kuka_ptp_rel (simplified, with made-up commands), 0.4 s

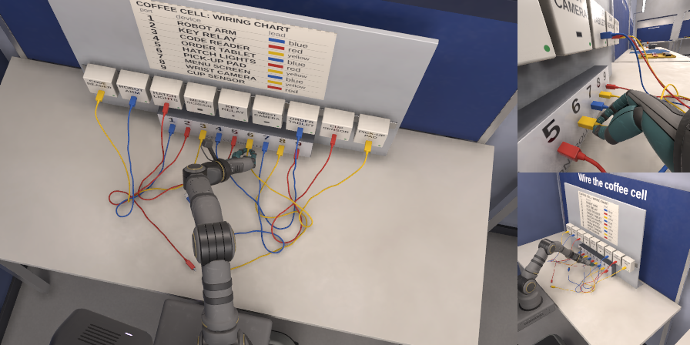R joints -13 46 11 91 92 -58 11, 624 58 53, 76 -1 -64, -1 -100 0, 0, tips 12 31 103, 14 47 105, 5 37 54. Torso joints 508. Base. Camera -90 -117 1755, 36 7 -93, 20 -98 0

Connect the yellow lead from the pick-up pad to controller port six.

PTP_REL {A1 -0.24, A2 -1.50, A3 0.04, A4 2.75, A5 -0.37, A6 -0.16, A7 1.58}
GRIP(18.2)
SET_thumb({thumb_x -0.5, thumb_y -13.1, thumb_z 2.5})
SET_index({index_x -1.0, index_y 16.2, index_z 2.2})
SET_middle({middle_x 0.0, middle_y 1.4, middle_z 3.2})
